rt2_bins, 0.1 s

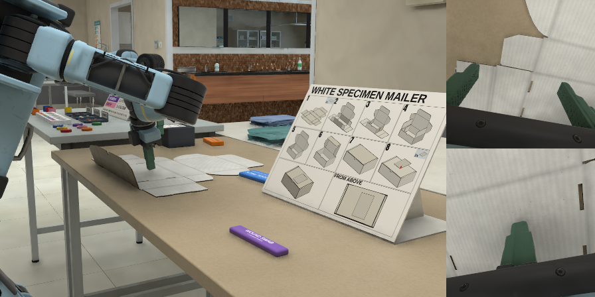R 433 -37 29, 21 16 -96, -4 -98 -17, 0. L 533 149 103, 0 -4 -100, -6 -100 4, 108. Base. Camera -193 -1355 331, 54 82 -17, 83 -55 0

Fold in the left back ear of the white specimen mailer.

0 127 128 128 128 128 128 255 128 128 128 128 128 128 5 130 128 128
